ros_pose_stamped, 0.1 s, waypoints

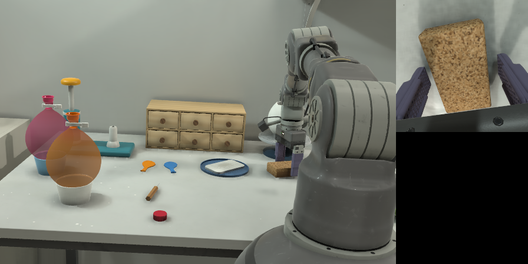R 695 -59 23, 3 -3 -100, 94 33 1, 86. Camera -574 225 472, 96 0 -27, 1 -100 5
pose: {position: {x: 0.6953, y: -0.0591, z: 0.0229}, orientation: {x: 0.580, y: 0.814, z: -0.005, w: 0.020}}
gripper: {position: 0.0864}

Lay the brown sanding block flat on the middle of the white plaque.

pose: {position: {x: 0.6953, y: -0.0590, z: 0.0232}, orientation: {x: 0.580, y: 0.814, z: -0.005, w: 0.017}}
gripper: {position: 0.0524}
